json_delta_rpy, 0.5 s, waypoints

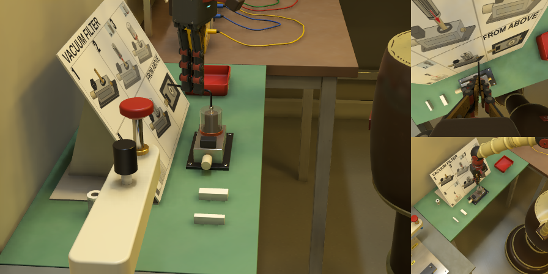R 508 320 133, 2 3 -100, -10 -99 -3, 3. Camera 76 1458 616, 31 -84 -44, -94 -33 -1

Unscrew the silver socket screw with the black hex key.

{"arm": {"position": {"x": -0.9, "y": 14.6, "z": 0.0}, "rotation": {"roll": 0.4, "pitch": 0.0, "yaw": 22.0}, "grip": 0.00}}
